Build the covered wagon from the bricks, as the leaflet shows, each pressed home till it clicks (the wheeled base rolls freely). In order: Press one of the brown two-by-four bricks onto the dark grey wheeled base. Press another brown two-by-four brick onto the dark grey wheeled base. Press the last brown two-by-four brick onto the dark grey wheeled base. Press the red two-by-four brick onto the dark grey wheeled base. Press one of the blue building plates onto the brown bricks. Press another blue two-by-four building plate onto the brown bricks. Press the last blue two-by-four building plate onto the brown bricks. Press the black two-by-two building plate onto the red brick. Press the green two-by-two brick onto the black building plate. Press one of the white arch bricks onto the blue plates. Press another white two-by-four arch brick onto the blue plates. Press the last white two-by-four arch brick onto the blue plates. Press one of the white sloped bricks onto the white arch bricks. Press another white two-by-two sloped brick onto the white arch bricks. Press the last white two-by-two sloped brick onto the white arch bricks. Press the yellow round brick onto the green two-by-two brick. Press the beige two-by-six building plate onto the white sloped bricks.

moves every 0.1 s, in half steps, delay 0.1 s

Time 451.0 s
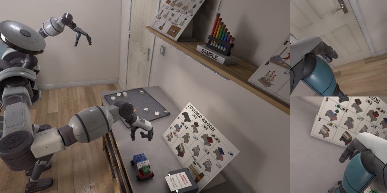C531 R522678434501600500600499504049t521511653i521605655m509554593e404636360 L366626675500600500423500437119t521514652i530370654m506370654e247630667

R479500606500534500500
R477502604501534502500e571494553
R476502603499536503500e573488560
R475502601498536501500e574488567
R471508600498536501500e574494573
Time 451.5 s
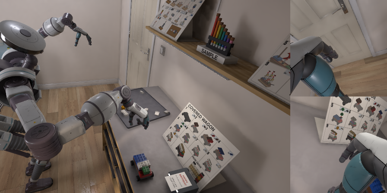C531 R516678462500600500596500472049t521511653i521605655m509554593e421635373 L366626675500600500423500437119t521514652i530370654m506370654e247630667

R466512598499536503500e571496576
R463514597499534503500e568496581
R461514596499534503500e566496587
R454514596499532503500e564500592
R450512595499530503500e558504594
